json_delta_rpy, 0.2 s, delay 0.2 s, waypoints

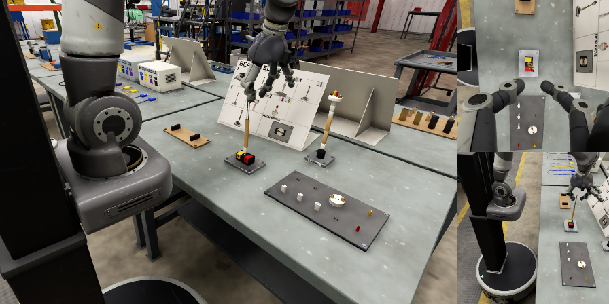R 513 5 264, 4 26 -96, 99 8 7, 27, tips 0 -26 176, 30 125 157, 0 24 178, -30 124 157. Camera -52 -535 504, 56 66 -50, 77 -64 2

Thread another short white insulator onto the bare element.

{"arm": {"position": {"x": -2.8, "y": -18.7, "z": -11.8}, "rotation": {"roll": 0.0, "pitch": -0.1, "yaw": 0.6}, "grip": 0.12, "thumb": {"thumb_x": 0.0, "thumb_y": 2.5, "thumb_z": -0.5}, "index": {"index_x": 0.0, "index_y": -1.5, "index_z": 1.5}, "middle": {"middle_x": 0.0, "middle_y": -4.0, "middle_z": -1.0}, "ring": {"ring_x": 0.0, "ring_y": -1.5, "ring_z": 1.4}}}
